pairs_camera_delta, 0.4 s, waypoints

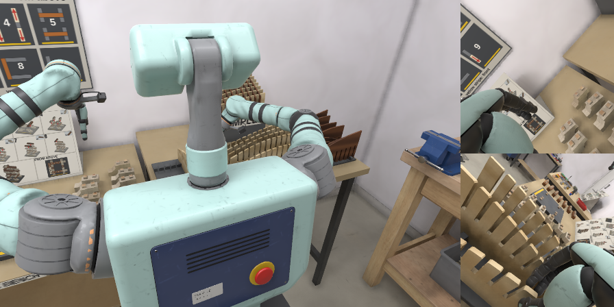R -79 0 1118, -8 86 51, -93 11 -34, 13, tips 13 26 104, 18 52 105, 3 52 105. L -423 -70 840, -4 85 52, 40 49 -77, 81, tips 13 10 103, 18 -89 104, 3 -89 105. Base. Camera 658, 4 -85 -52

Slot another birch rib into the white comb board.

R: position x=+0 y=+0 z=+1 grip=-10 thumb thumb_x=+0 thumb_y=+5 thumb_z=+0 index index_x=+0 index_y=-5 index_z=+0 middle middle_x=+0 middle_y=-6 middle_z=+0 | L: position x=+0 y=+0 z=+0 rotation rx=+0.1 ry=+0.0 rz=+0.0
